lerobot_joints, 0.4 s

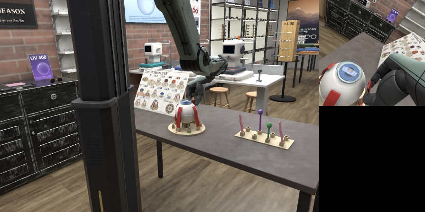R joints -71 31 56 39 -87 -78, 136 571 943, -9 -11 -99, -85 52 2, 8, tips 20 35 148, 22 71 150, 8 54 76, -13 51 68. Torso joints 833. Base. Camera 225 -720 1314, -21 93 -29, 98 21 -4
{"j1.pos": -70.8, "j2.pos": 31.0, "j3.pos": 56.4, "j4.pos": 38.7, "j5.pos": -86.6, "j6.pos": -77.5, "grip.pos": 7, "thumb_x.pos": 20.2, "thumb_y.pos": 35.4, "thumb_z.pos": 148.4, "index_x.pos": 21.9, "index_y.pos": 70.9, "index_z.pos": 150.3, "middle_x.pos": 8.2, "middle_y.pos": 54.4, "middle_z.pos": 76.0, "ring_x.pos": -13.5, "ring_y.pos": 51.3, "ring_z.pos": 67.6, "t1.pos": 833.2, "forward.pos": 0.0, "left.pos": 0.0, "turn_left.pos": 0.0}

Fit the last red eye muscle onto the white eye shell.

{"j1.pos": -70.8, "j2.pos": 31.1, "j3.pos": 55.6, "j4.pos": 38.8, "j5.pos": -86.0, "j6.pos": -78.0, "grip.pos": 0, "thumb_x.pos": 22.0, "thumb_y.pos": 50.7, "thumb_z.pos": 144.4, "index_x.pos": 23.5, "index_y.pos": 56.5, "index_z.pos": 145.3, "middle_x.pos": 8.2, "middle_y.pos": 53.9, "middle_z.pos": 76.1, "ring_x.pos": -13.4, "ring_y.pos": 50.5, "ring_z.pos": 68.1, "t1.pos": 833.2, "forward.pos": 0.1, "left.pos": 0.0, "turn_left.pos": 0.0}
